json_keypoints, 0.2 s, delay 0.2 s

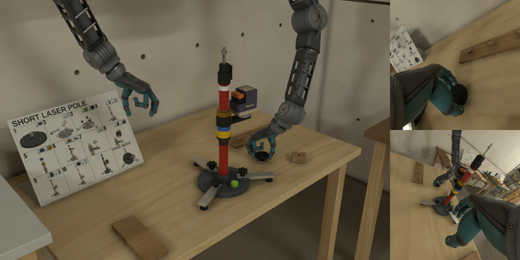R 29 -356 294, 0 0 -100, 62 78 0, 57, tips 15 11 124, 24 82 125, 7 83 125, -10 40 66. L 148 95 26, 0 0 -100, 89 45 0, 49, tips 15 -13 124, 24 -78 125, 7 -76 125, -10 -40 59. Base. Camera 1109 -988 805, -71 56 -42, 63 78 -2
{"right": {"points": [28.8, -355.7, 413.6, 4.8, -385.8, 293.6, 52.3, -325.9, 293.5], "thumb": [14.6, 11.0, 124.1], "index": [23.5, 82.4, 125.0], "middle": [6.6, 82.6, 125.3], "ring": [-9.8, 40.1, 65.9]}, "left": {"points": [147.6, 95.0, 145.9, 178.2, 110.9, 25.9, 117.1, 79.8, 25.8], "thumb": [14.7, -13.3, 124.2], "index": [24.2, -77.6, 125.1], "middle": [6.7, -76.3, 125.0], "ring": [-9.8, -40.4, 59.4]}, "base": [0.0, 0.0, 0.000]}

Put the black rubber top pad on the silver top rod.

{"right": {"points": [28.8, -355.6, 413.6, 4.8, -385.7, 293.6, 52.4, -325.7, 293.5], "thumb": [14.4, 10.4, 124.1], "index": [23.5, 82.5, 125.0], "ring": [-9.8, 40.4, 65.7]}, "left": {"points": [147.9, 95.1, 157.2, 171.9, 107.6, 37.3, 124.1, 83.4, 37.2], "thumb": [15.1, -28.3, 122.2], "index": [23.4, -69.8, 124.1], "middle": [6.4, -68.4, 123.2], "ring": [-9.8, -42.2, 55.7]}, "base": [0.0, -0.2, 0.000]}
